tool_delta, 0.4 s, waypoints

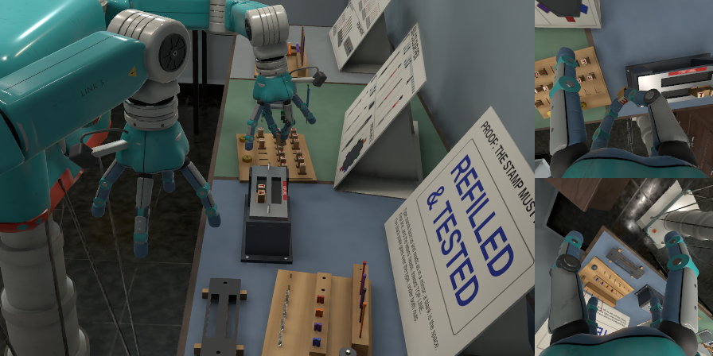R -118 427 659, 0 100 0, 9 0 100, 126, tips 0 -73 123, 72 0 123, 0 72 123, -72 0 123. L 50 533 1132, 17 98 -5, 58 -14 -81, 7, tips 0 10 123, 81 0 120, 0 -10 123, -75 0 122. Base. Camera 678, 2 49 87, 100 -5 0

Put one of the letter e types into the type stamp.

R500500500 L440542501493502419493t500490495i500500500m500513493r500500500 B500500500
